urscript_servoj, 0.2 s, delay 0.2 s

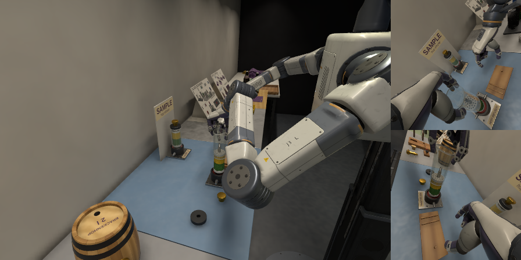R joints 63 64 -91 107 89 -34 -12, 470 -204 133, -13 12 -98, 64 77 1, 41, tips 15 8 125, 15 85 126, 6 43 74, -10 40 66, -21 39 60. L joints 44 20 -58 121 28 -93 42, 454 -15 237, 0 1 -100, -87 49 0, 51, tips 16 -14 124, 24 -81 125, 6 -80 125, -10 -43 56, -22 -42 51. Torso joints 872. Base. Camera 283 722 608, 32 -85 -42, -94 -34 -4
servoj([1.1081, 1.1096, -1.5871, 1.8640, 1.5542, -0.5970, -0.2067]) # right
rq_move(147) # right
set_thumb([0.015, 0.008, 0.125]) # right
set_index([0.015, 0.085, 0.126]) # right
set_middle([0.006, 0.043, 0.074]) # right
set_ring([-0.010, 0.040, 0.066]) # right
set_little([-0.021, 0.039, 0.060]) # right
servoj([0.7751, 0.3501, -1.0184, 2.1195, 0.4920, -1.6305, 0.7383]) # left
rq_move(119) # left
set_thumb([0.016, -0.014, 0.124]) # left
set_index([0.024, -0.081, 0.125]) # left
set_middle([0.006, -0.080, 0.125]) # left
set_ring([-0.010, -0.043, 0.056]) # left
set_little([-0.022, -0.042, 0.051]) # left
set_torso([0.872])
set_base([0.000, 0.000, 0.0000])

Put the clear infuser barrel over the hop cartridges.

servoj([1.1073, 1.1094, -1.5875, 1.8637, 1.5535, -0.5960, -0.2069]) # right
set_index([0.015, 0.086, 0.126]) # right
set_middle([0.007, 0.043, 0.074]) # right
servoj([0.7682, 0.3622, -1.0403, 2.1107, 0.4792, -1.5997, 0.7466]) # left
rq_move(158) # left
set_thumb([0.016, -0.029, 0.122]) # left
set_index([0.023, -0.073, 0.125]) # left
set_middle([0.006, -0.072, 0.123]) # left
set_ring([-0.010, -0.043, 0.055]) # left
set_base([0.000, 0.000, 0.0006])
